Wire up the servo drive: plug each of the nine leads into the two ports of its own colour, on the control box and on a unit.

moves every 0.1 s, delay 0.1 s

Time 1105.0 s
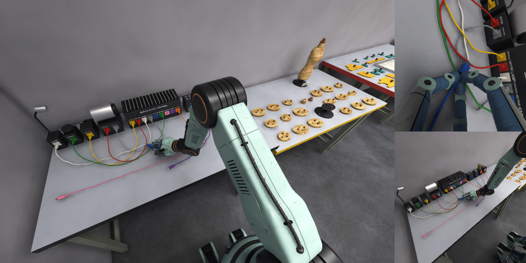C548 R444663373418547531509456589003t500491647i508505647m491505648e513553324

Ri499498499
hold
Ri499499500
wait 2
R500499500
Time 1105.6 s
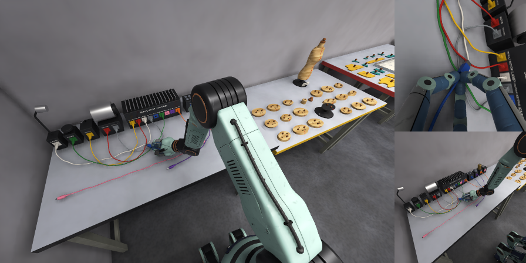C548 R444663373418547531509456589003t500490647i507504647m491505648e513553324

R501497500
R501495499
R501493499501501501500
R501491499501501503500
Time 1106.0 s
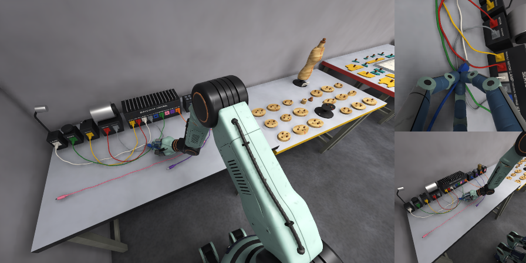C548 R445661373418547532509456589003t500490647i507504647m491505648e513552324

R501490499501500504500
R502491500502499503500
R502492501502500502500
R501495501501500502500
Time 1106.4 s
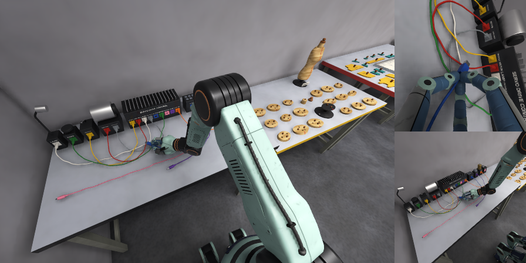C548 R445657373416542533511454588003t500490647i507504647m491505648e514550323

R500498500
hold
hold
R500499501500501501500
R500498504499503501500
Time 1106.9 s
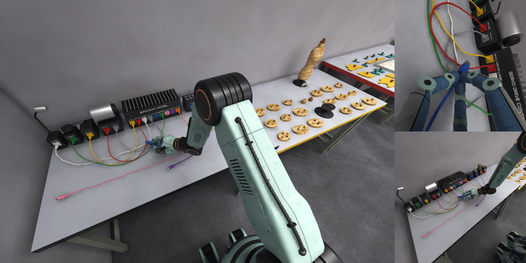C548 R445656373415541533512454588003t500490647i507504647m491505648e515550323

R500497507499506501500
R500496511500509501500
R501495515499511501500
R502494517499513501500
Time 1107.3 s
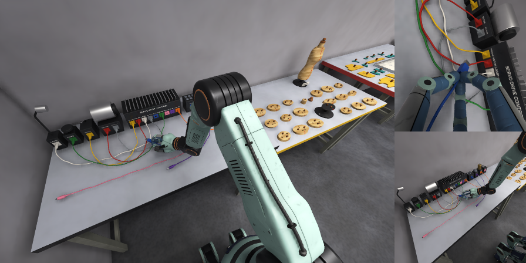C548 R445655376417540540520455587003t500490647i507504647m491505648e514549323

R502494517499514501500
R502496516499514502500m503498498
R502497516499514502500
R502498515499514501500m504497498
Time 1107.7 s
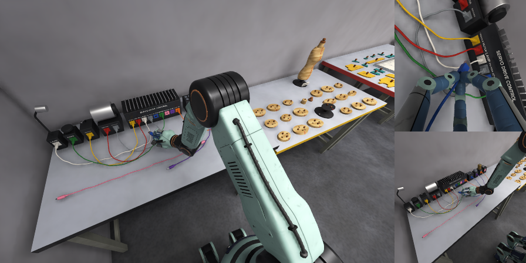C548 R447652384426539555538457582003t500490647i507504647m491505648e512548321

R503498514499514501500m506496497
R504499514499514502500m508496496
R502499514499514502500m509495496
R501499515499514501500t500504498m510495495
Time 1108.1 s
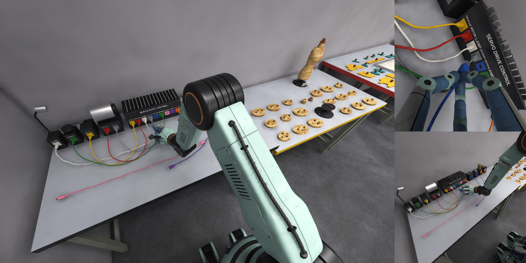C548 R448652391438538568556460573002t500490647i507504647m492505647e509548319

R500500516499512501500t500505498m511494494
R498502518499511501500t500506497
R497503521500510501500t500507496m512494493
R495504522500508501500t500508496m512494492
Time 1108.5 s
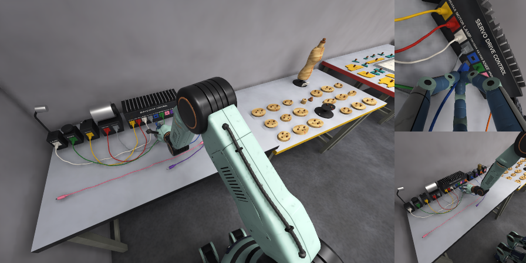C548 R449652399451539578569463562001t500491647i507504647m493504647e505551318

R494506520499505501500
R493506518500503500500
R494505514
R495503510
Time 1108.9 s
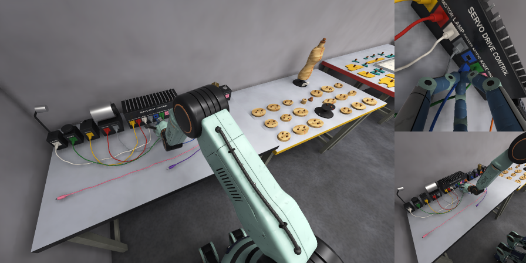C548 R446654408457539582574464556000t500492647i507504647m493505646e502557321

R497502507
R498501505
R499500503
hold
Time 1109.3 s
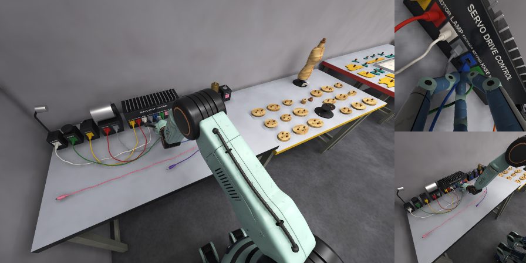C548 R445655411458538582575463556000t500492647i507504647m493505646e502559322

hold
R500500500500499502500
R500501501500499503500
R500501502500499503500
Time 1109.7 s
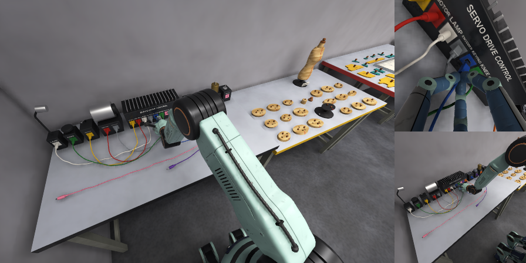C548 R444655412457538582575464556000t500492647i507504647m493505646e502559322

R499501502500499503500
R499501503
R499500504500500502500
hold
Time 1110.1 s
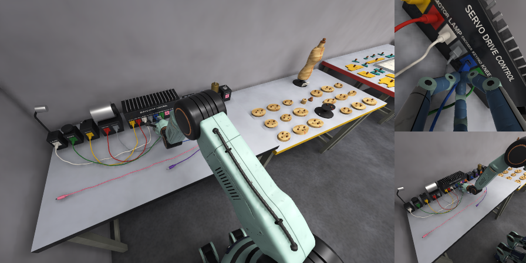C548 R444656412454537581575467557000t500492647i507504647m493505646e502561323

R500500501500500500500
hold
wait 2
R499501501
hold
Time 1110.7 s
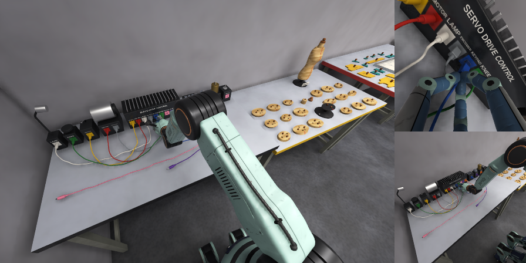C548 R444656413454536581576468557000t500492647i507504647m493505646e503561323

R500501501
R499500502
hold
hold
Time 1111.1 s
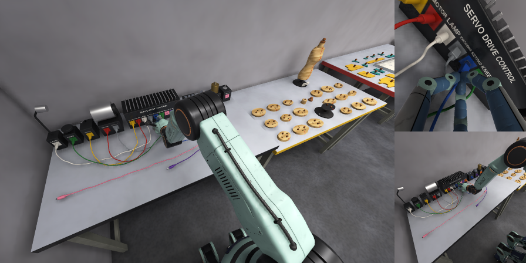C548 R444656414454536581576468557000t500492646i507504647m493505646e502562323

hold
R499500502
hold
R500501502
R500501502t500499500i500501500m500498500
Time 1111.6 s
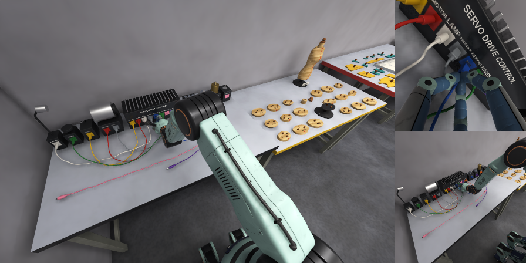C548 R443656414454536581576468557000t500492646i507504647m493505646e502562323

R499501503i501501500
Rm500497500
Rt500502500m502497500
R499500502t500504499m503496499
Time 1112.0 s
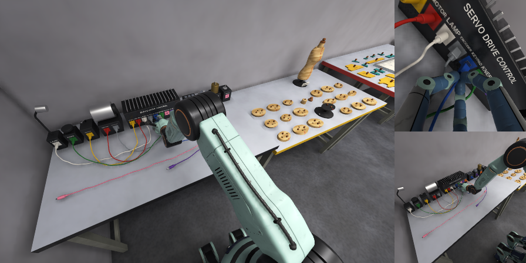C548 R443656414454536581576468557003t500490647i507504646m492504647e502562324

Rt500507498m504497498
R498500503
hold
R499499502
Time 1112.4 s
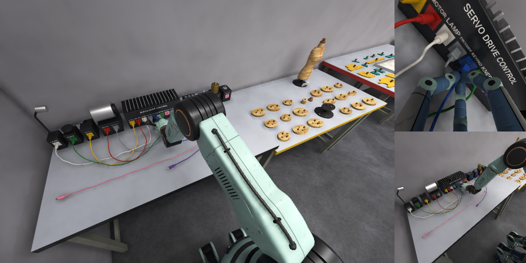C548 R443656414454536581576468557002t500491648i508505647m492505648e502562324

R499499503
hold
Rt500501499i499499500m501498499
Rt500501498m502497498
Rt500502497m503496497
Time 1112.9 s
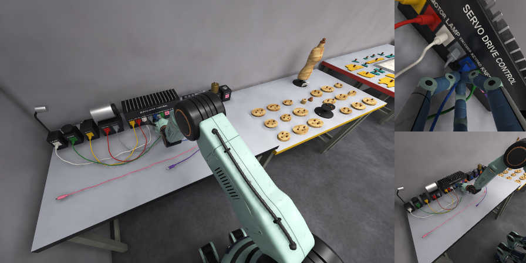C548 R443656415454536581576468557002t500491648i508505647m492505647e502562324

Rt500503497m504496497
Rt500505497m505496497
R499500502501500500500t500507497i501501500m506496497
R499500502502501500500
R499500502502501501500
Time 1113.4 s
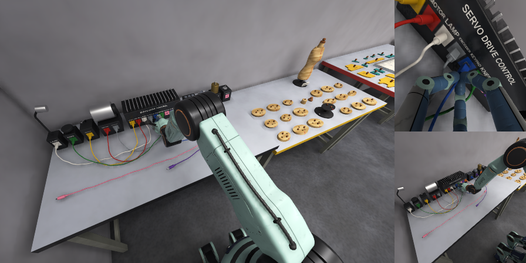C548 R443656415454536581576468557001t500490646i506503646m492504646e502562324

R499500503502501501500t500502501m501499501
R500501503502501501500t500503501i500500501m502499501
R499501503502501501500t500504501m503498500
R498501504502501501500t500506499m504497499
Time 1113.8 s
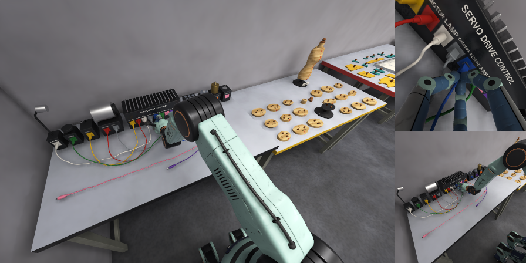C548 R443656415455533583577467555003t500491648i507504647m492505648e501563324

R497501505502501500500t500506498m505495498
R497501505503501500500t500506496m506494496
R498500504503501501500
R497500505502501501500
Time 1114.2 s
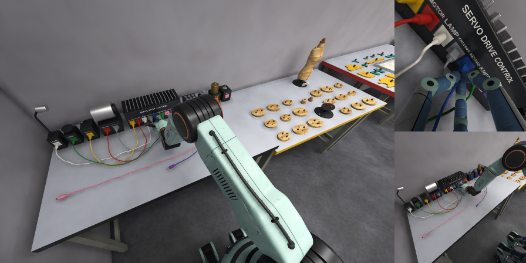C548 R443656415456531585578465553002t500492648i507505647m492506648e500565324

R497500505502501501500
R498500505503501501500t500500499i499499499m501498499
Rm502496498
R498501505502501501500t500501498m503495497
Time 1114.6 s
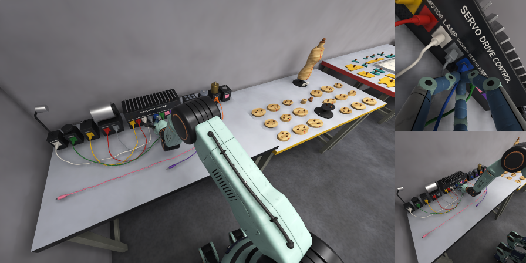C548 R443656415457528586579465551002t500491647i507504647m492506647e500566324

R498501505503501501500t500503498m504494497
Rt500505498m505494497
R499501504502501501500t500507498i500500499m506493497
R499502504502501501500
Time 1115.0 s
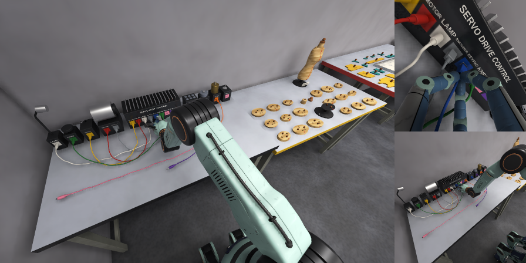C548 R443656416458525587579464549002t500490646i507504647m492505646e499568324

R498502504503501500500t500503500m502499500
R498501505t500504500m503498500
R498501505502501501500t500505499i500500501m504497499
R498501505502501501500t500506499i499500501m505494498
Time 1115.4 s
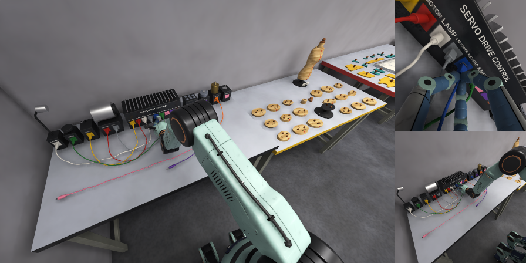C548 R443656416459522588580463547003t500491647i508504646m492506648e498569324

R498500505502501501500t500506497i498499501m506492496
Rt500507496m507489494
R498501505
Rt500501499i500500499m502497498
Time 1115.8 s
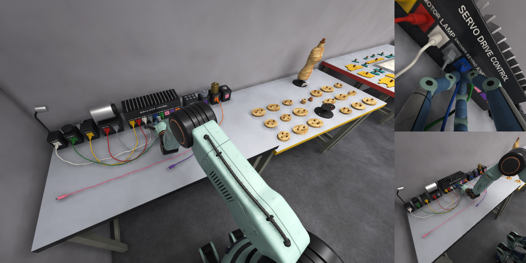C548 R443656416460520589581463545002t500492647i507504647m492506648e498570325

Rt500501498m502495497
Rt500502497i501501498m504493496
Rt500504497m505491495
Rt500506498i500502500m506490495
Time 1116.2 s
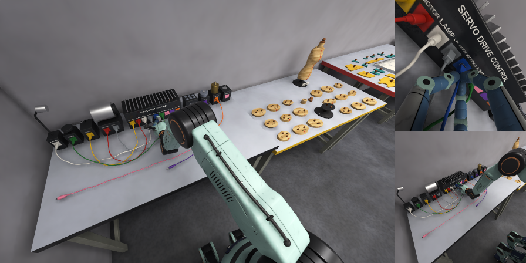C548 R443656416460520590581463545003t500490646i508504646m492506647e498571324

Rt500507498i499502501m507489495
R498500503
R498500504
hold
R499501505t500502500i500499501m502498500
R498501505i499498501m503496499
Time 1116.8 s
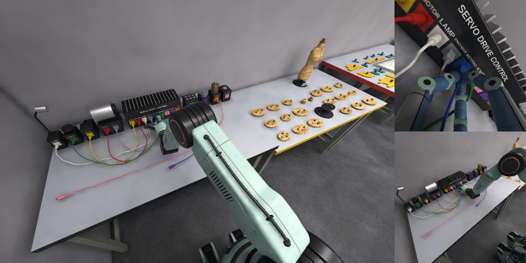C548 R443656416460520589581463545003t500491647i507505646m492506647e498571324

Rt500504499i499497501m504495499
R497502505t500506498m505493498
R496502505t500507498i500496501m506492497
R496501506t500509496m507491495
